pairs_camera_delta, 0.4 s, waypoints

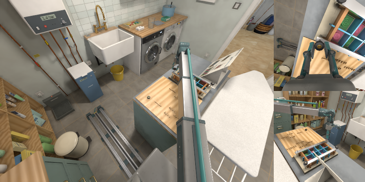R 376 -225 978, 3 55 83, 93 30 -23, 28. Base. Camera 1613, 0 -61 -79

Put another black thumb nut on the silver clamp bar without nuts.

position x=-1 y=+6 z=+4 rotation rx=-0.3 ry=+0.3 rz=-0.2 grip=-28 | base forward=+0 left=+0 turn_left=+0.0
